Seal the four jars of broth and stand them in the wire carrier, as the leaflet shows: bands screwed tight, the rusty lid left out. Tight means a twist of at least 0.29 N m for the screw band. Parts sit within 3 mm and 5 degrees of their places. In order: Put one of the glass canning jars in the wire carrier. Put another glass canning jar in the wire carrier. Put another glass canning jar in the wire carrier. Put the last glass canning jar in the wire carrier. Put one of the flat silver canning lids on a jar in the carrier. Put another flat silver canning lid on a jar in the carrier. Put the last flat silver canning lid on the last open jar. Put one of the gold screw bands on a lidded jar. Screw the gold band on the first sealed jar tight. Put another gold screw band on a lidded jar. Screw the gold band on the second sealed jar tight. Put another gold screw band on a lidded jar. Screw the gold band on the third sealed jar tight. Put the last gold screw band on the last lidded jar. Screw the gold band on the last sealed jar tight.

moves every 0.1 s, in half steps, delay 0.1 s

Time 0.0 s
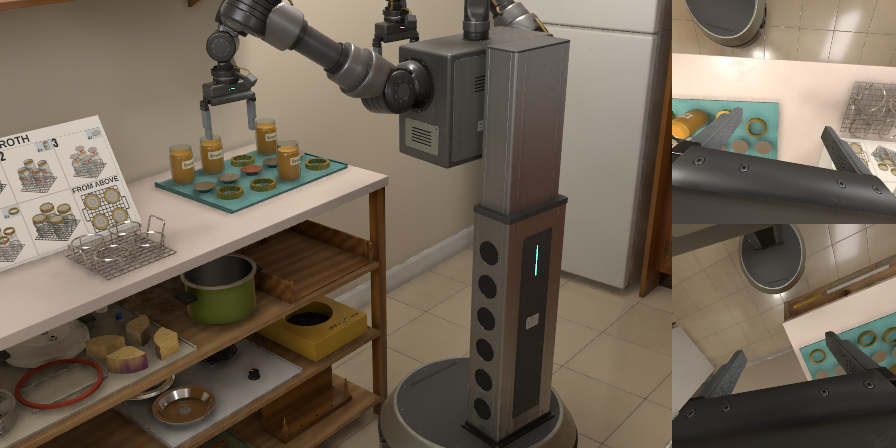C523 R535618792500600500420500440110e579546836 L429640730500600500420500439110e454556675

hold
B499500503
B497500510
B494500520
L501500496 B490500530
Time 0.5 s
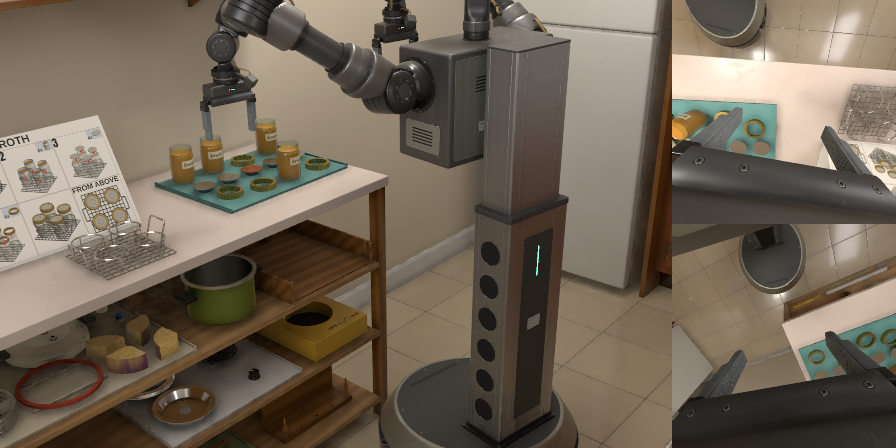C523 R534618791500600500421500438110e578546835 L430640727500600500422500438110e455556673

B486500540
B483499549
L503498495 B481499556
B479499563
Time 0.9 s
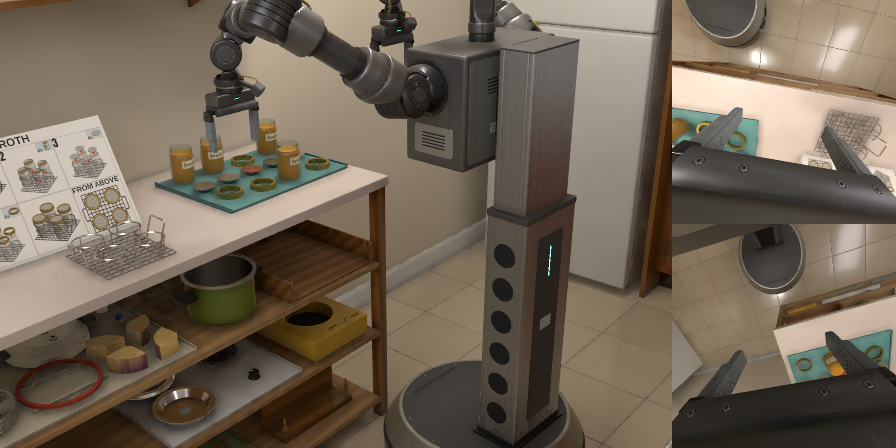C523 R531618779500600500430500429110e571546829 L435640703500600500430500429110e466556655

L502498498 B477499569
R502500498 B475498575
B473498580
B472498583
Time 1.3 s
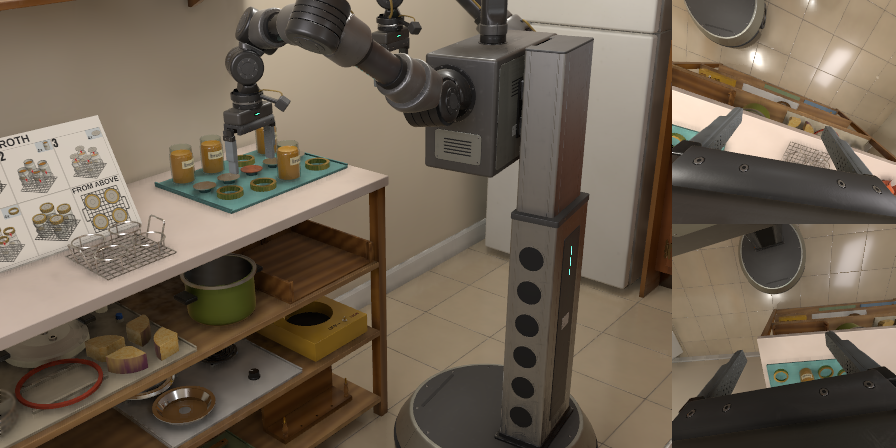C523 R529618759500600500446500416110e558546817 L452640665500600500446500416110e490557625

B472498583
R502498502 B472498584
B472498584
B473498581
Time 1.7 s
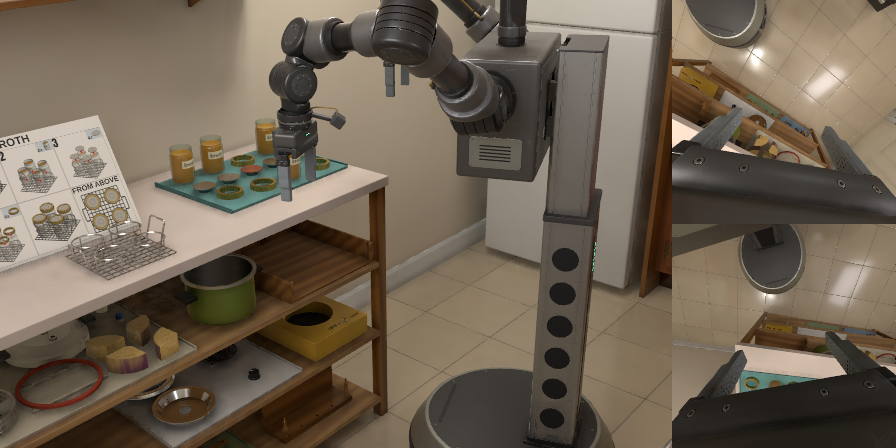C523 R533618735500600500467500405110e547546799 L480640625500600500468500405110e527557596

B473498579
B475498574
B477498567
B480498560
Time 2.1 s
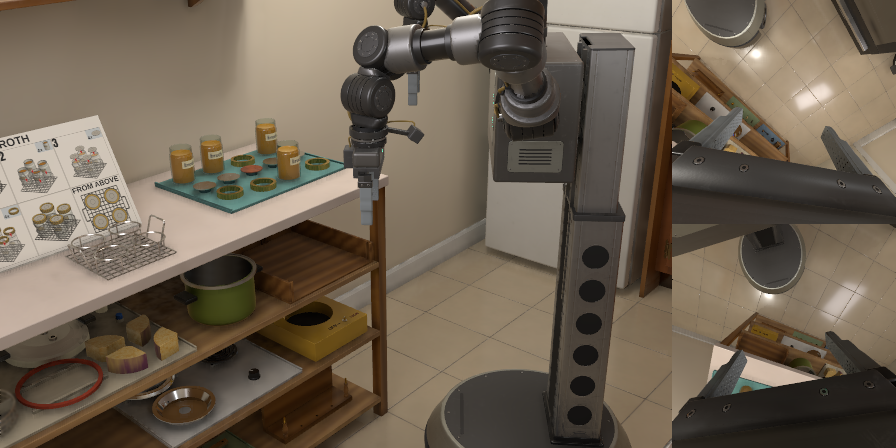C523 R542618715500600500490500401110e540546780 L515640596500600500490500401110e568557578

B482499552
B485499543
L496500503 B487499536
R498500502 B491499528
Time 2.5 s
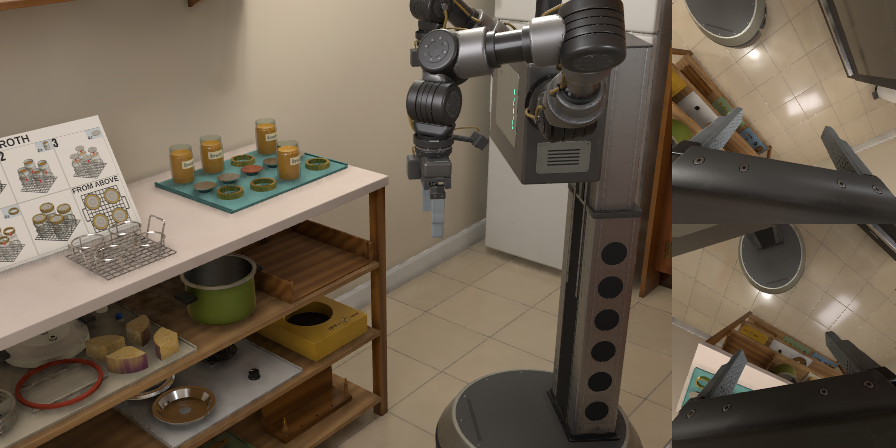C523 R550618703500600500504500400110e539546766 L541640581500600500505500400110e598557571

B494499517
R497500505 L495500503 B498499508
B505499507
B515500516
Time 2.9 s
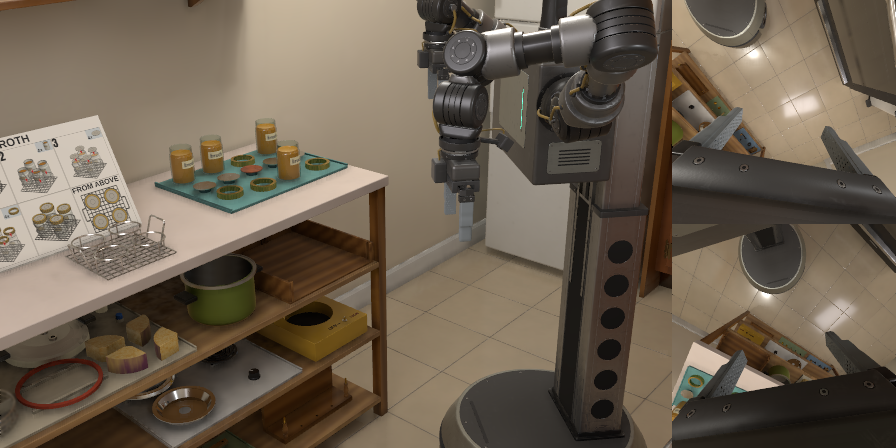C523 R552618700500600500509500400110e539546761 L548640578500600500509500400110e608557570

B526500530
R495502495 L497504496 B536501542
L499504494 B546502553
B554503562
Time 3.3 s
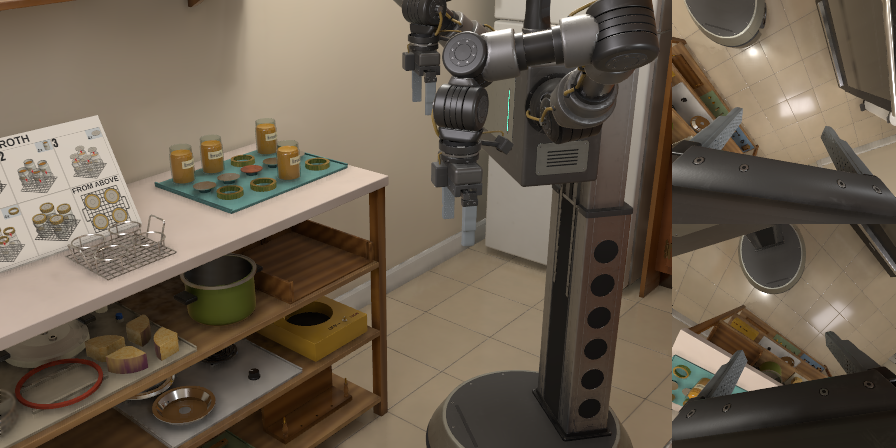C523 R542618692500600500517500401110e526546754 L548640570500600500517500402110e608556567

B560503568
R498502498 B565504573
L500500498 B569505578
B570505580
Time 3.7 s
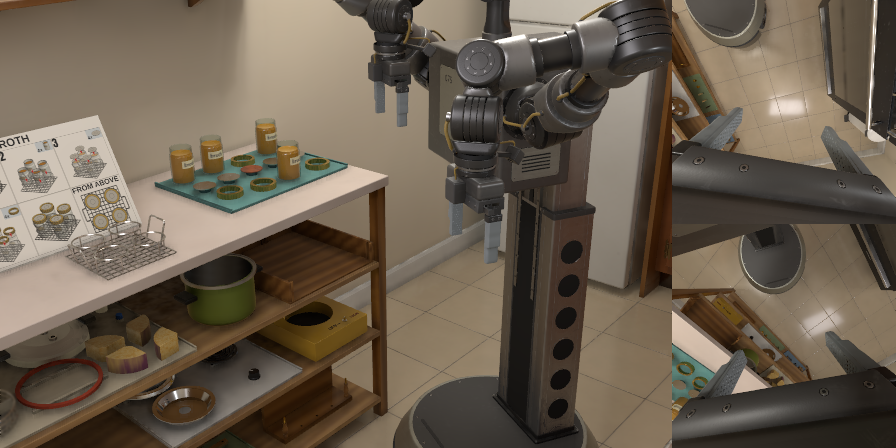C523 R522618671500600500536500407110e496546730 L553640553500600500536500407110e612557562

B571506579
L502502498 B567505575
B565505571
B558504563
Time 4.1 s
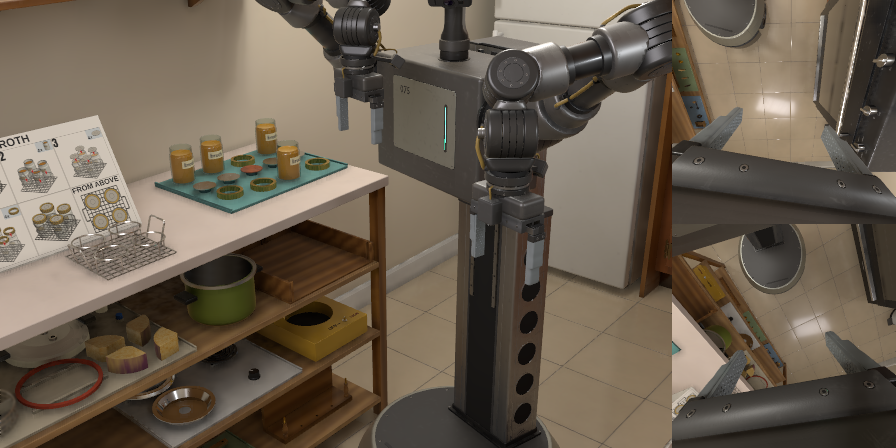C523 R506618642500600500556500417110e467546693 L562640533500600500556500417110e619557556

B551504555
L501498504 B543503546
L501498504 B534502535
B523502522
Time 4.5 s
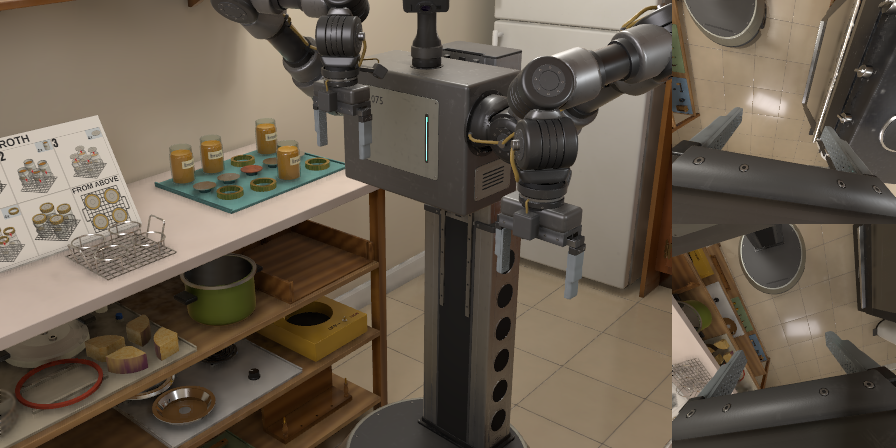C523 R499618620500600500569500427110e451546662 L571640522500600500569500427110e624557553

B511501511
R502498508 L499496504
hold
hold
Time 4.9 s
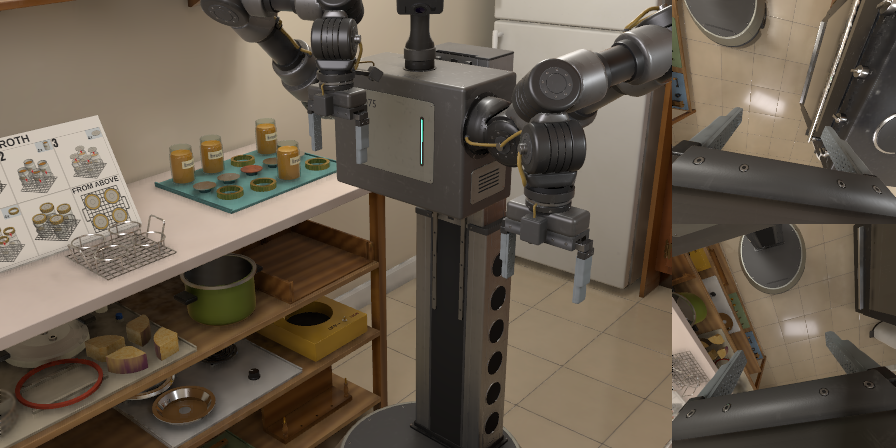C523 R497618615500600500571500429110e448546653 L572640519500600500571500429110e624556552

L500500500
R497500496
hold
hold
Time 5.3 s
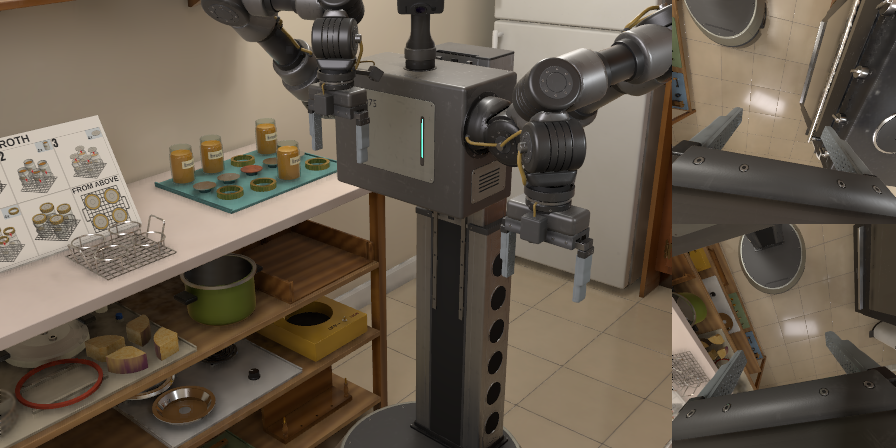C523 R497618615500600500571500429110e448546654 L573640519500600500571500429110e624556552

B500500500
R500504502 L500504502
R500516500e500516500 L500516500e500516500
R500524498e500524500 L500524498e500524500
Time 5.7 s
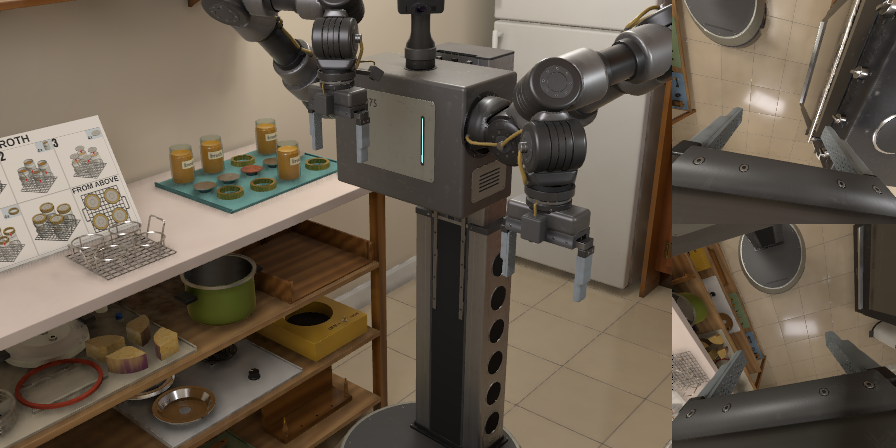C523 R497618616500600500571500429110e448546654 L573640520500600500571500429110e624556552

R500522500e500522502 L500520500e498522502
R500508500
L500502502
hold
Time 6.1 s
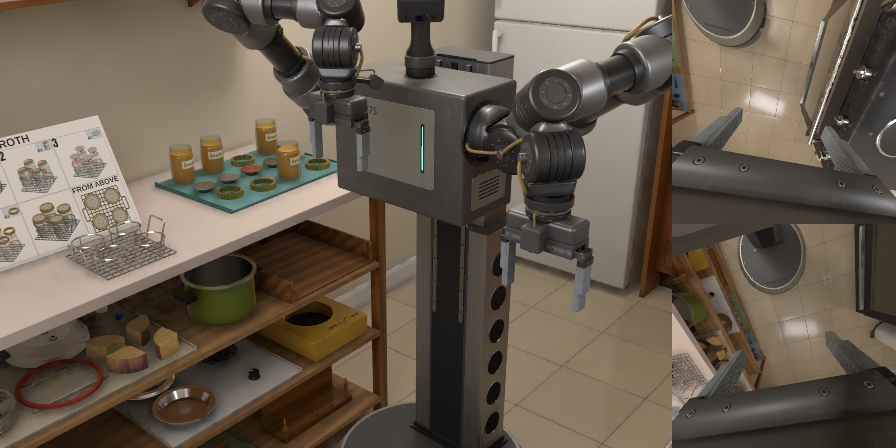C523 R497622616500600500571500429110e448550654 L573644520500600500571500429110e624560552

hold
hold
hold
R498500502500502498500
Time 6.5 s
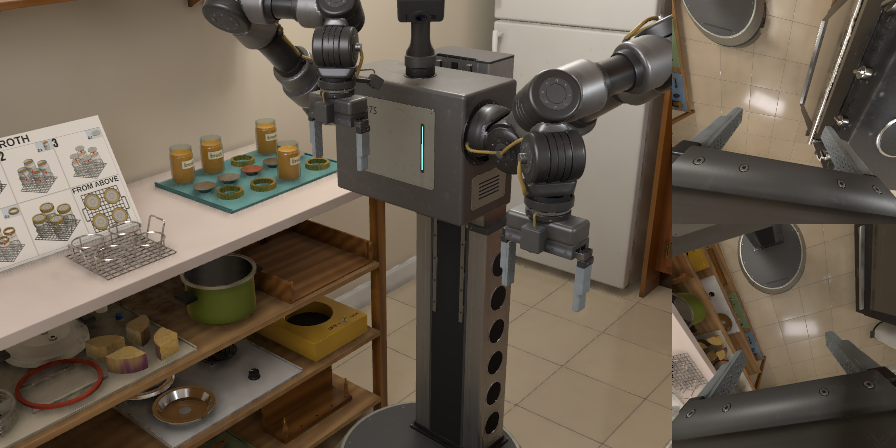C523 R497622615500600500571500429110e448550654 L573644519500600500571500429110e624560552

R494498501499506496500
R490496500498510492500
R488496500500516490500
R484496501501520485500
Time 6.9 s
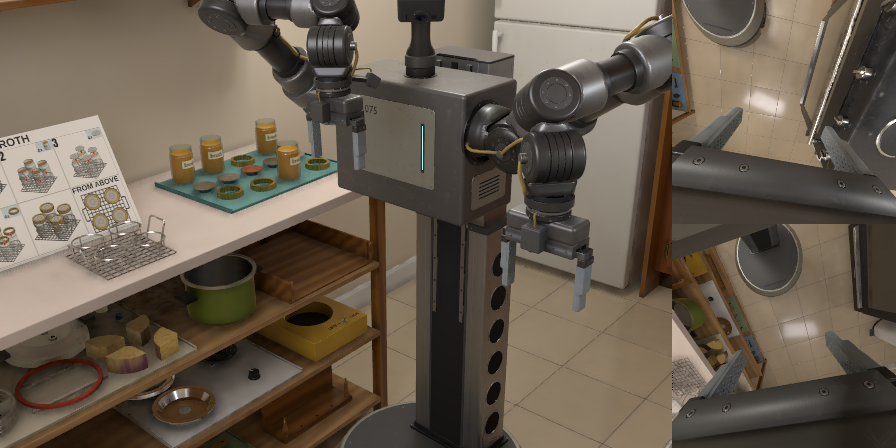C523 R496621616504600499567497426110e445551655 L573644520500600500571500429110e624560552

R478496501501526484500
R472496502500532480500
R466496503501538475500e428546527
R460496504503542473500e423554532
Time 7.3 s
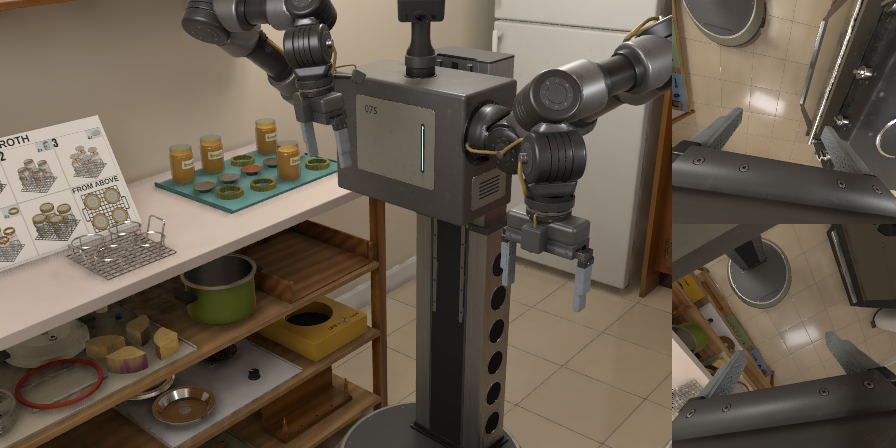C523 R492621616516599498550490414110e436556658 L573644519500600500571500429110e624560552

R452500506507546472500e423560540
R446502507508552470500e420566549
R441506510512558467500
R433510514513562465500
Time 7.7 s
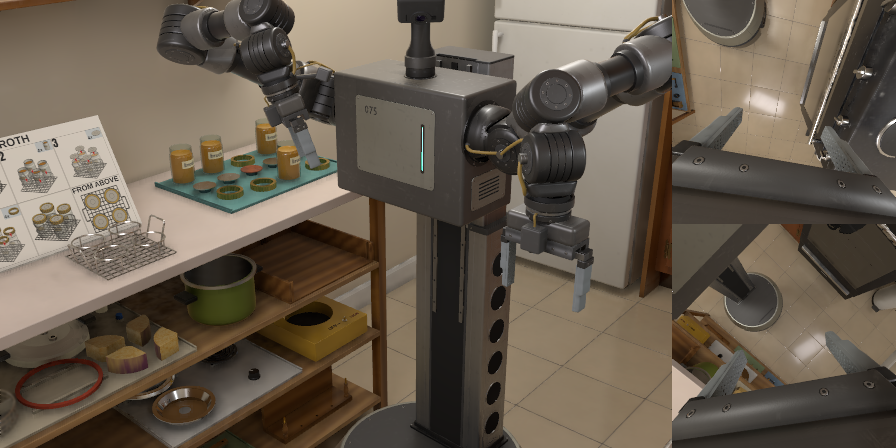C523 R482620617534594493516487402110e420568666 L573644519500600500571500429110e624560552

R426518519517564464500
R419524525521570461500
R417530531524572460500e437600599
R412536539529576461500e447602609
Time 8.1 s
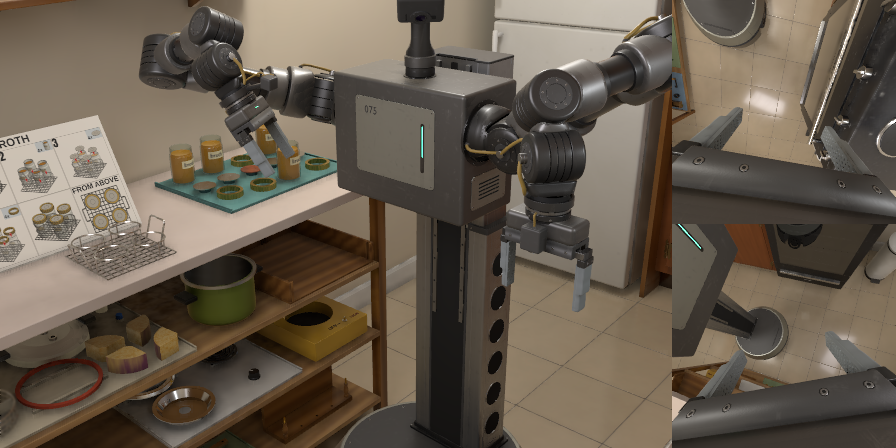C523 R467624621552584484468502405110e404584682 L573644519500600500571500429110e624560552

R410542547533576461500e461598618
R410550557535578460500e474592632
R410554568539582459500e488584641
R414558577543582461500e503572642
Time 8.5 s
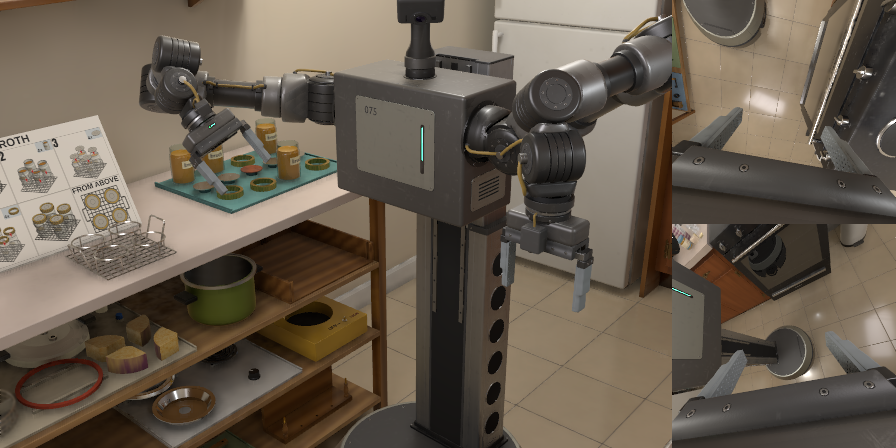C523 R449633631562572470430535438110e396604706 L573644519500600500571500429110e624561552

R416562587545584460500e518564647
R422562598547584460500
R428560607549582461500 L500498500
R434560618548580466500
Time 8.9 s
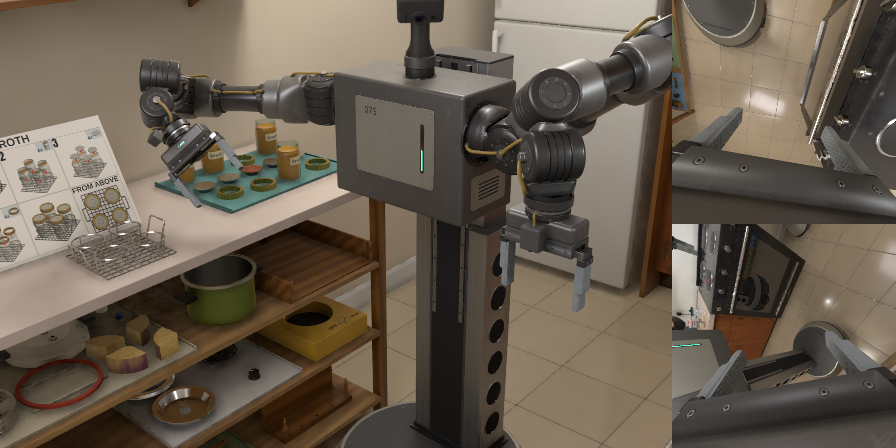C523 R432645649560567456425567499110e399617735 L573644519500600500571500429110e624560552

R441554622545576472500
R449552627543568479500
R457546627536558488500
R461542628533548499500e581450596
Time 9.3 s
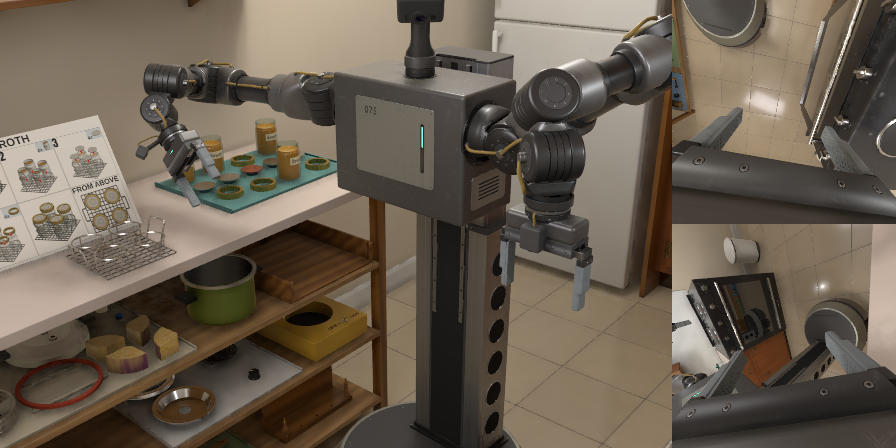C523 R421656673549571449452571552110e412616763 L573644520500600500571500429110e624560552

R468534631528536508500e583436585
R474526630526524517500e582424569
R481518626525514521500e581420555
R485510624523508524500e578414541
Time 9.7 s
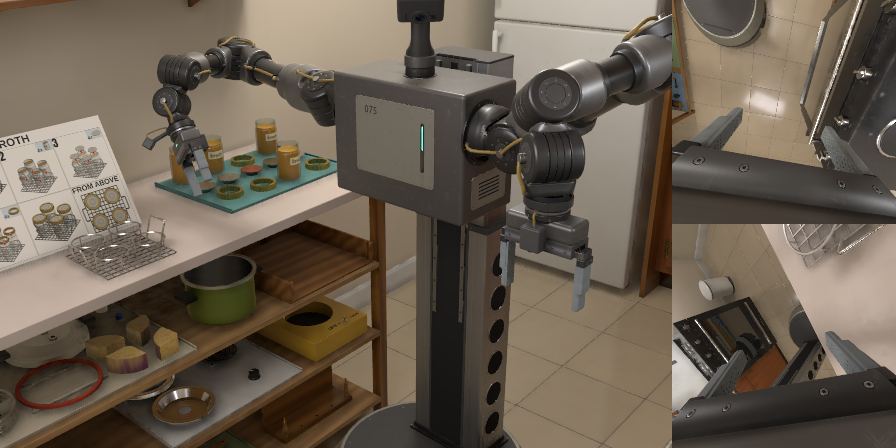C523 R415663699531583454463556574110e429604781 L573644520500600500571500429110e624560552

R488504621525502523500e575412529
R491494614525500523500e571412518
R497488605527498521500e565416507
R500480598524496519500e561416498
